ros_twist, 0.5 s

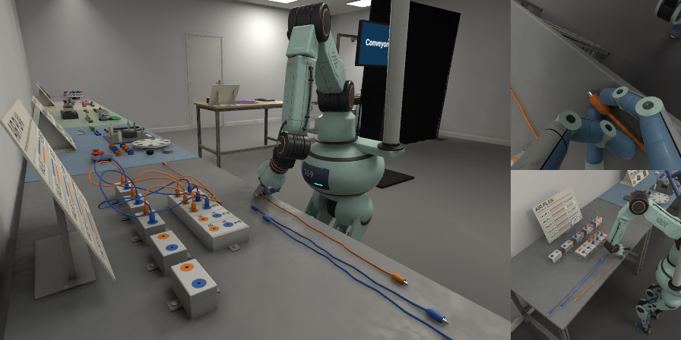R 355 43 17, -3 -66 -75, 3 75 -66, 23, tips 0 29 102, 14 5 146, -14 5 146. Base. Camera 904 837 390, -53 -80 -30, -83 55 1

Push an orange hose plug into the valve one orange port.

twist: {linear: {x: 0.000, y: 0.000, z: 0.000}, angular: {x: 0.00, y: 0.00, z: 0.00}}
gripper: {position: 0.039}
thumb: {thumb_x: 0.000, thumb_y: 0.000, thumb_z: 0.000}
index: {index_x: -0.004, index_y: -0.005, index_z: -0.004}
middle: {middle_x: 0.004, middle_y: -0.006, middle_z: -0.004}
cmd_vel: {linear: {x: 0.000, y: 0.000}, angular: {z: 0.000}}
